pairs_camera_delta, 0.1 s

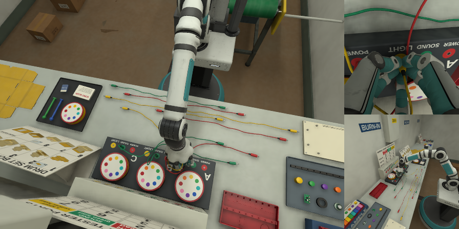R 42 193 737, 16 61 78, 34 70 -62, 7, tips 0 -11 145, 12 -3 146, 7 10 146, -6 9 145, -10 -3 145. Base. Camera 819, -6 -39 -92

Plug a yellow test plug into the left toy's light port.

position x=+0 y=+1 z=-1 rotation rx=+0.0 ry=+0.1 rz=+0.0 grip=+30 thumb thumb_x=+0 thumb_y=-17 thumb_z=+2 index index_x=+15 index_y=-5 index_z=+1 middle middle_x=+9 middle_y=+12 middle_z=+1 ring ring_x=-10 ring_y=+14 ring_z=+1 little little_x=-17 little_y=-6 little_z=+1 | base forward=+0 left=+0 turn_left=+0.0
